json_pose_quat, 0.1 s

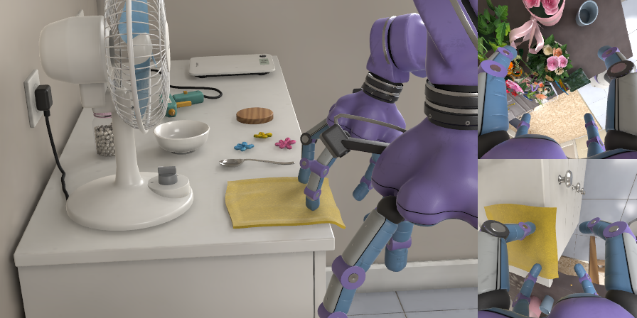R 612 -344 826, 35 -7 -93, -50 83 -25, 120, tips 0 -70 179, 70 0 179, 0 70 179, -68 2 179. L 736 258 990, 0 0 -100, 0 -100 0, 195, tips 0 110 179, 110 0 179, 0 -110 179, -110 0 179. Camera 1038 788 1376, -21 -91 -37, -97 24 -4
{"right": {"position": [0.612, -0.344, 0.826], "rotation": [0.159, -0.281, 0.942, -0.086], "gripper": 0.120, "thumb": [0.000, -0.070, 0.179], "index": [0.070, 0.000, 0.179], "middle": [0.000, 0.070, 0.179], "ring": [-0.068, 0.002, 0.179]}, "left": {"position": [0.736, 0.258, 0.990], "rotation": [0.000, 1.000, 0.000, 0.000], "gripper": 0.195, "thumb": [0.000, 0.110, 0.179], "index": [0.110, 0.000, 0.179], "middle": [0.000, -0.110, 0.179], "ring": [-0.110, 0.000, 0.179]}}

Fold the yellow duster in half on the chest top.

{"right": {"position": [0.631, -0.347, 0.828], "rotation": [0.201, -0.282, 0.932, -0.108], "index": [0.070, 0.000, 0.178], "middle": [0.000, 0.070, 0.178], "ring": [-0.069, 0.000, 0.179]}}
